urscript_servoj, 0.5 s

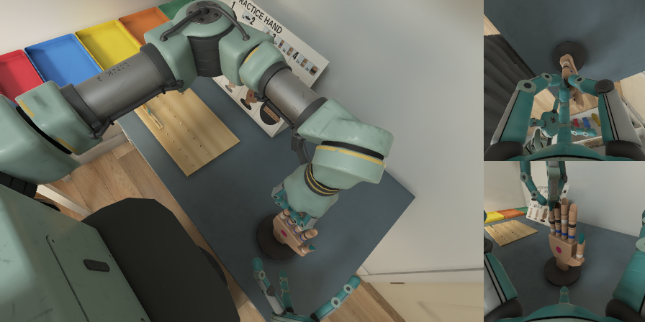R joints -26 42 -10 141 47 -13 110, 357 -147 164, 76 64 0, 56 -66 -50, 142, tips 0 -109 127, 96 55 129, -96 55 129. L joints 97 7 -87 101 -120 112 59, 416 -52 222, 0 0 -100, 100 2 0, 15, tips 0 16 147, 13 -7 146, -13 -7 146. Torso joints 356. Base. Camera 199 -54 690, 38 29 -88, 75 -65 11
servoj([-0.4580, 0.7266, -0.1787, 2.4657, 0.8230, -0.2185, 1.9255]) # right
rq_move(0) # right
set_thumb([0.000, -0.109, 0.127]) # right
set_index([0.096, 0.055, 0.129]) # right
set_middle([-0.096, 0.055, 0.129]) # right
servoj([1.6878, 0.1176, -1.5200, 1.7593, -2.0907, 1.9635, 1.0263]) # left
rq_move(229) # left
set_thumb([0.000, 0.016, 0.147]) # left
set_index([0.013, -0.007, 0.146]) # left
set_middle([-0.013, -0.007, 0.146]) # left
set_torso([0.356])
set_base([0.000, 0.000, 0.0000])

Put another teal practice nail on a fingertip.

set_index([0.095, 0.055, 0.129]) # right
set_middle([-0.095, 0.055, 0.129]) # right
servoj([1.7138, 0.1203, -1.5080, 1.7538, -2.0708, 1.9788, 1.0131]) # left
rq_move(223) # left
set_thumb([0.000, 0.017, 0.147]) # left
set_index([0.015, -0.009, 0.147]) # left
set_middle([-0.015, -0.009, 0.147]) # left
set_base([0.000, 0.000, 0.0002])
